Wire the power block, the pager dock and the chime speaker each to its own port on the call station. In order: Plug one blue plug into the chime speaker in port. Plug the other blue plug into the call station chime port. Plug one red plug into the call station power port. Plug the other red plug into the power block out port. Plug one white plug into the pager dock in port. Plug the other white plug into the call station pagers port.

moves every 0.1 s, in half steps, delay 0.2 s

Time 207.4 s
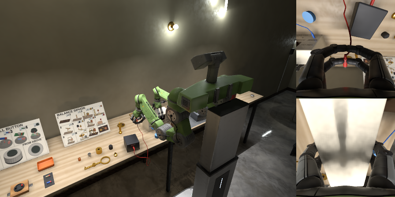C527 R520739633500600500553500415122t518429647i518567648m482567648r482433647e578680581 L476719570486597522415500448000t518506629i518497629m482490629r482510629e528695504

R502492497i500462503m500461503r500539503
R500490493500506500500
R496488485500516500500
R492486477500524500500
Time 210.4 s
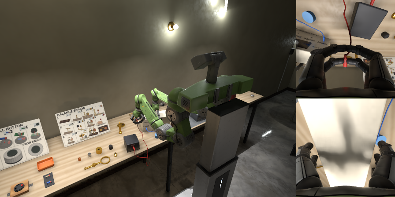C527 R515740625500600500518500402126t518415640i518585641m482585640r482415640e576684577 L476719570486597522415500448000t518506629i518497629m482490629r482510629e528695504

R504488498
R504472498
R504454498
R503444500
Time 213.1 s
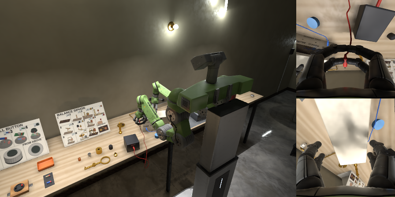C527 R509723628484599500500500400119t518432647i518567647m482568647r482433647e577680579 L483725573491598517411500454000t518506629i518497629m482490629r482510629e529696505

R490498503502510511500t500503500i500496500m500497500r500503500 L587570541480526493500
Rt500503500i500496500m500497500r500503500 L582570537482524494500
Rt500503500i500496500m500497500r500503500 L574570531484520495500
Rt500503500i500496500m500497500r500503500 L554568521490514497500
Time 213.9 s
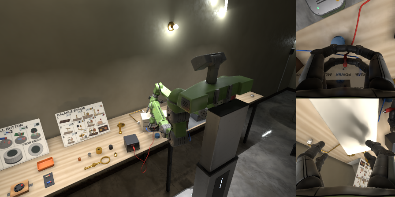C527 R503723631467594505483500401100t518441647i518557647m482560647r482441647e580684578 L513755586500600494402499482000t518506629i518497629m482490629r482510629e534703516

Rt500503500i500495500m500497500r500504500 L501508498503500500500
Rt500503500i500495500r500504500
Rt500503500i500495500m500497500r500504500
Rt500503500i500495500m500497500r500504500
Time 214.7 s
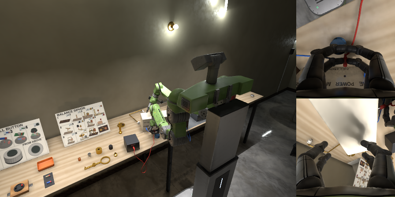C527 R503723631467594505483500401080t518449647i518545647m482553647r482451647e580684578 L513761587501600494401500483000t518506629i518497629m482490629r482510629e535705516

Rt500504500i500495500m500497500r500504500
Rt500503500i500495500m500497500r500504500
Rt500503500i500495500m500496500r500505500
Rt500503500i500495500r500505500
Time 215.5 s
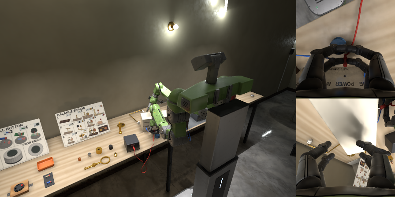C527 R503723631467594505483500401059t518458647i518533647m482546647r482461647e580684578 L513761587500600494401500483000t518506629i518497629m482490629r482510629e535705516

Rt500505500i500495500m500496500r500505500
Rt500505500i500495500m500495500r500505500
Rt500505500i500495500m500495500r500506500
Rt500505500i500495500m500495500r500506500
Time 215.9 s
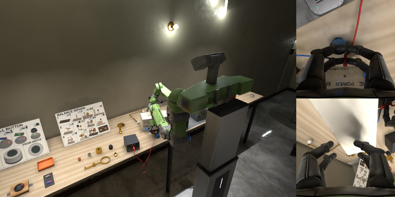C527 R503723631467594505483500401047t518464647i518527647m482541647r482467647e580684578 L513761587500600494401500483000t518506629i518497629m482490629r482510629e535705516

Rt500506500i500495500m500495500r500506500
Rt500506500i500495500m500495500r500506500
Rt500506500i500495500m500494500r500506500
Rt500506500i500495500m500494500r500506500
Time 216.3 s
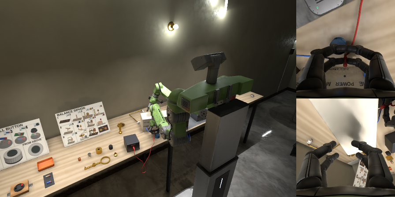C527 R503723631467594505483500401034t518471647i518521647m482535647r482474647e580684578 L513761587500600494401500483000t518506629i518497629m482490629r482510629e535705516

Rt500506500i500495500m500494500r500506500
Rt500506500i500495500m500494500r500506500
Rt500506500i500495500m500494500r500506500
Rt500506500i500495500m500494500r500506500
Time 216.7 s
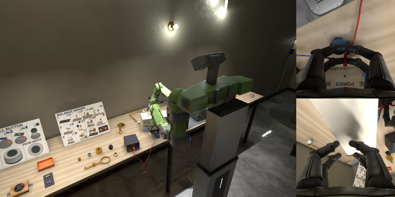C527 R503723631467594505483500401021t518479647i518515647m482528647r482481647e580684578 L513761587500600494401499483000t518506629i518497629m482490629r482510629e535705516

Rt500506500i500494500m500493500r500506500
Rt500506500i500494500m500494500r500506500
Rt500506500i500494500m500493500r500506500
Rt500506500m500493500r500506500
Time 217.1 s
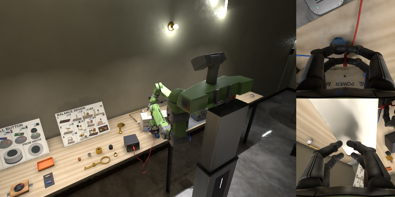C527 R503723631467594505483500401007t518487647i518509647m482520647r482488647e580684578 L513761587500600494401500483000t518506629i518497629m482490629r482510629e535705516

Rt500506499m500493499r500505499
R503506500m500493499 L500498503502500501500
R502518501t500504499i500498499m500494499 L498498509506500502500
R502528501m500495500r500501500 L499500514512500501500
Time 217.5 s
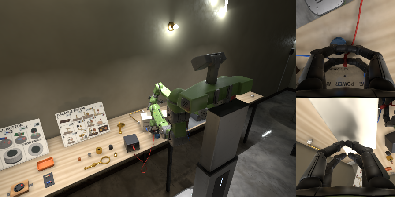C527 R503723631467594505483500401000t518493647i518506648m482511647r482495647e580685578 L513761587500600495401499483000t518506629i518497629m482490629r482510629e535705516

R503530500502500501500m500495500 L501502518514500501500
R504528498t500501500m500497500 L500504520513500502500
R502526497t500508496i500488494m500490495r500511495 L499504522513498502500
R503528500t500516492i500477488m500479489r500522488 L498502516513498502500
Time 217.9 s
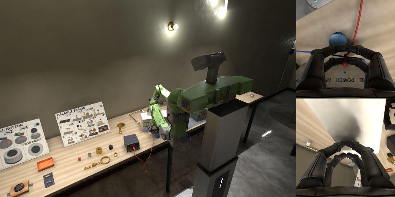C527 R503729631466594506483500401000t518494647i518506647m482508647r482494647e580687578 L513762591499600502401500483000t518506629i518497629m482490629r482510629e535707515

R503534500t500523487i500467479m500469480r500532479 L500502510
R503536500t500523486i500466478m500469479r500532478
hold
R503536500i500467479
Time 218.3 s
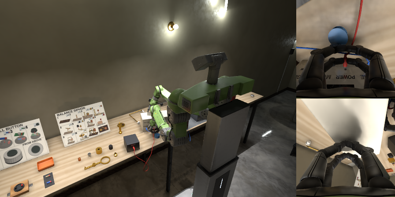C527 R503729631466594507483501401000t518495646i518505646m482506646r482497646e580688578 L513762593498600509402500482000t518506629i518497629m482490629r482510629e535708515

hold
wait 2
L498500503
L496502505
hold
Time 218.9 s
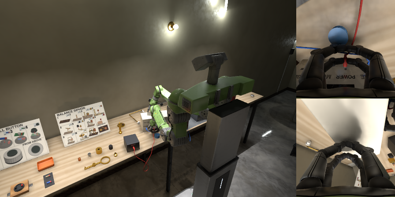C527 R503729631466594507483501401000t518496646i518505645m482506646r482497646e580687578 L513762593498600509402500482000t518506629i518497629m482490629r482510629e535708515

hold
L499502504
L498502509
L497502510
L496504512
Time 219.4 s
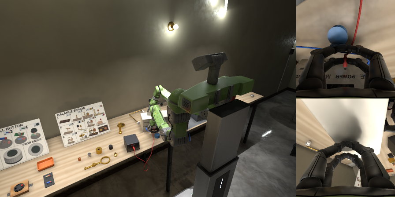C527 R503729631466594507483501401000t518496646i518505645m482506646r482497646e580687578 L512762594498600509402500482000t518506629i518497629m482490629r482510629e535708516

L496504512
L497504510
L498502509
L498500509
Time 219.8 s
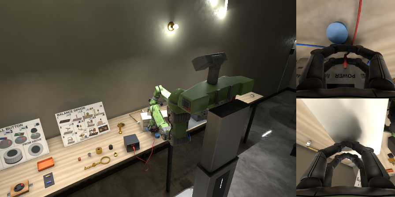C527 R503729631466594507483501401000t518496646i518505645m482506646r482497646e580687578 L512763596498600509402500482000t518506629i518497629m482490629r482510629e534708517

L497500510
L498500509
hold
hold
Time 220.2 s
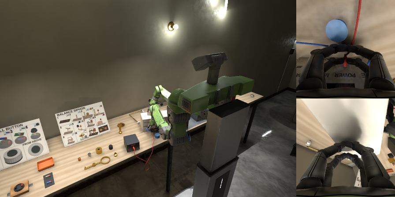C527 R503729631466594507483501401000t518496646i518505645m482506646r482497646e580687578 L512763597498600508402500482000t518506629i518497629m482490629r482510629e534707519

L500498510
L499500514
L497500518
L497498520
L496496522
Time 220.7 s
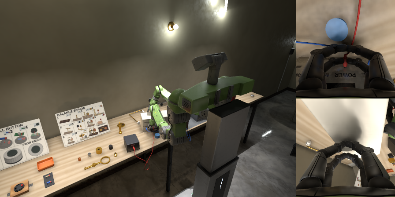C527 R503729631466594507483501401000t518495646i518505645m482506646r482497646e580687578 L512764598498600508402500482000t518506629i518497629m482490629r482510629e534707520

L496496522
Rt501523487 L497498520
L499500514
L500500507m500519487
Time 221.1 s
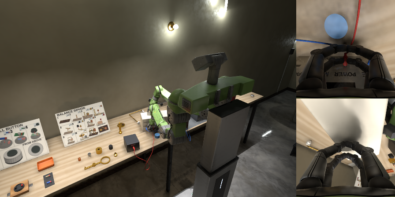C527 R502729631466594507483502401000t517495646i518504645m482506646r482497646e580687578 L511763600498600508402499482000t518506629i518497629m482489630r482510630e533707521

L500498503
L500498500
L501500498
hold
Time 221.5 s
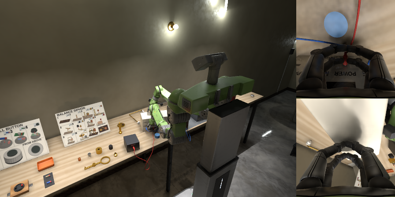C527 R502729632466594507483502401000t517495646i518504645m482506646r482497646e580687578 L511763600498600509402500482000t518506629i518497629m482489630r482511630e533707521

hold
hold
L500500503
L498500509
L499500514
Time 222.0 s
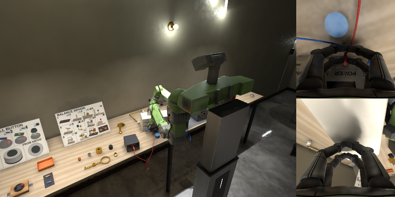C527 R502729632466594507483501401000t517495646i518504645m482506646r482497646e580687578 L511763600498600509402500482000t518506629i518497629m482489630r482511630e533707521

L498498519
L498496523
L496496525
L496498522
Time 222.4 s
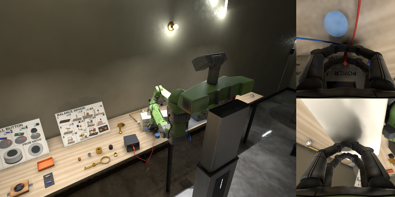C527 R502729631466594508483502401000t517495646i518504645m482506646r482497646e580687578 L511763600498600508402499482000t518506629i518497629m482489630r482511630e533706522

L498502516
L500500513
L499498512t501487492
L499500512
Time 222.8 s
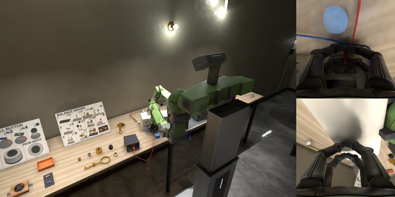C527 R502729631466594508483502401000t517495646i518504645m482506646r482497646e580687578 L511763602498600508402499482000t518506629i518497629m482489630r482511630e533706524

L499502512
L498500509m500520487
L499498504
L500498503i500520486
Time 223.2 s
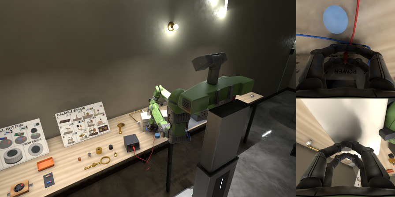C527 R502729631466594508483502401000t517495646i518504645m482506646r482497646e580687578 L511763602498600509402499482000t519506630i518496630m482489630r482511630e533706523

L500500500r500480486
hold
L500500500
hold
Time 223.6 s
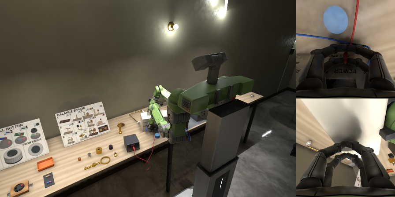C527 R502729632466594507483501401000t517495646i518504645m482506646r482497646e580687578 L511763602498600509402500482000t519506630i518497630m482489630r482511630e533706523

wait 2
Lt500490494i500515490m500515491r500484490
Lt500493496i500512493m500512493r500488493
L501500498t500495497i500509495m500509495r500491495
L501502496t500496498i500507496m500507496r500493496
L502502491t500497498i500506497m500505497r500494497
L502502487i500505497r500495497
L502504487t500497499i500504498m500504498
L502504487t500497499m500503498r500496498
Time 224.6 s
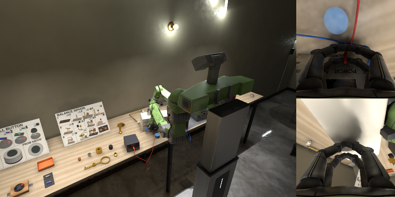C527 R502729632466594507483501401000t517495646i518504645m482506646r482497646e580687578 L511763601498600509402500482000t519507630i518496630m482489630r482511631e533706522

L501504488t500498499i500504498m500503499
Lm500502498r500497498
L500502497i500503499m500502499
Lr500497499
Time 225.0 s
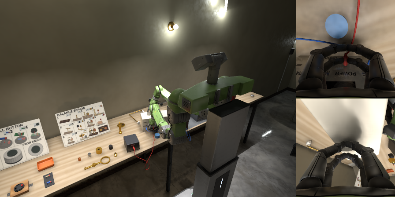C527 R502729632466594507483501401000t517495646i518504645m482506646r482497646e580687578 L511763599498600509402500482000t519507631i518496631m482489630r482511631e534707520

Li500503498
hold
Lt500497498i500505497m500504498r500496498
Lt500493495i500511493m500510494r500489494
Lt500488492i500518488m500517490r500483489
Lt499486490i500520484m500520486r500479486
hold
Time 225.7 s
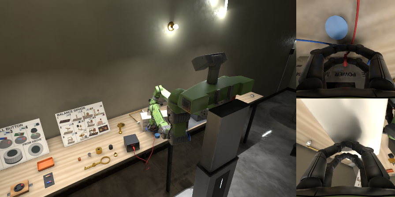C527 R502729632466594507483501401000t517495646i518504645m482506646r482497646e580687578 L511763598498600509402500482000t519507631i518496631m482489630r482511631e534707520

L499502502498502499500i500520485
L499500504496504499500
L500500507t501487491
L500498510497500500500
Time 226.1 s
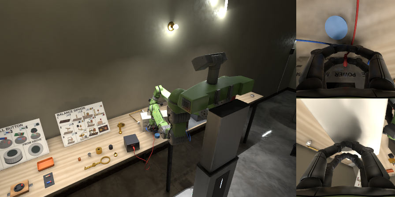C527 R502729632466594507483501401000t517495646i518504645m482506646r482497646e580687578 L511763598498600508402500483000t518506630i518497630m482489630r482511630e533707520

L499500512
L499500514
L498498516
L498496516
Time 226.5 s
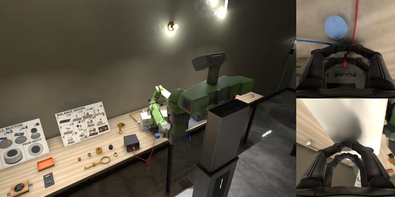C527 R502729631466594508483502401000t517495646i518504645m482506646r482497646e580687578 L511763599498600506401499483000t519506630i518497630m482489630r482511630e533706522

L498496516
L501496516
L499496514
Lm500520487
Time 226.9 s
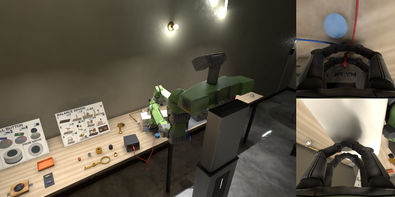C527 R502729631466594508483502401000t517495646i518504645m482506646r482497646e580687578 L511763599498600506401499483000t519506630i518497630m482489630r482511630e533706523

hold
L499500512
L500500510
L500498507
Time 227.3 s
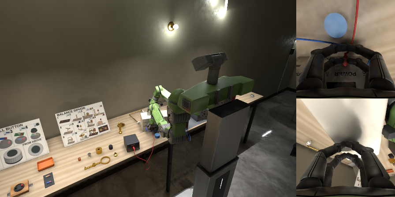C527 R502729631466594508483502401000t517495646i518504645m482506646r482497646e580687578 L511763600498600506401499483000t519506630i518497630m482489630r482511630e533705523

L501498506
L500500503
hold
L500500503
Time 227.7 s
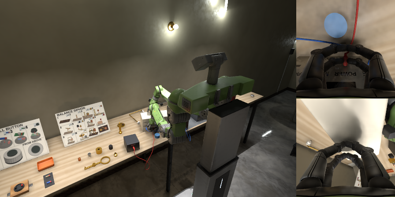C527 R502729632466594507483502401000t517495646i518504645m482506646r482497646e580687578 L511763600498600506401499483000t519506630i518497630m482489630r482511630e533706522

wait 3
Lt500490493i500515489m500515491r500484490
Lt500493495i500512492m500512493r500488493
L501500498t500494497i500509495m500509496r500490495
L502502494t500496497i500507496m500507496r500492496
L503502490t499496498i500506497m500506497r500494497
L504504485t499497498i500505497m500505498r500495497
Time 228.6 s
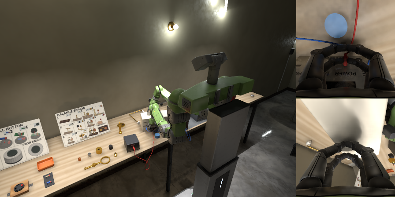C527 R502729632466594507483501401000t517495646i518504645m482506646r482497646e580687578 L511763599498600506401499483000t519507631i518496630m482489630r482511631e533706522

L502504484t500497498i500504497m500504498
L501504486i500504498m500503498r500496498
L500504490t500498498i500504498
L502502494t500498499m500502499r500497499
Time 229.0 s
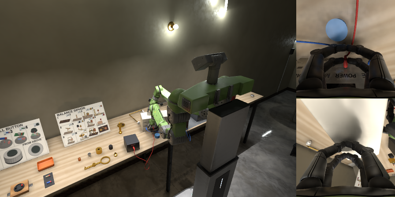C527 R502729632466594507483501401000t517495646i518504645m482506646r482497646e580687578 L512763597498600506401499483000t518507631i518496631m482489631r482511631e534706520

Li500503498
L500502500
hold
hold
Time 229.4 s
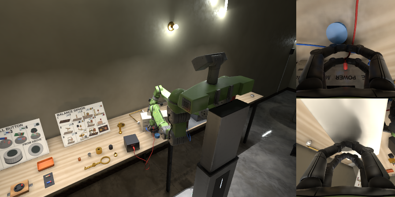C527 R502729632466594507483501401000t517495646i518504645m482506646r482497646e580687578 L512763596498600506401499483000t519508631i518496631m482490630r482509630e534707519

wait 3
Lr500500499
hold
hold
Lt500496497i500506496m500503498r500497498
hold
Lt500496497i500507496m500504498r500496498
Lt500495497r500495498
L499500502i500508495m500505497
L498500506t500494497i500509495m500506497r500494497
L498500509m500507496r500493496
L499498512t500493496i500510494m500508496r500492496
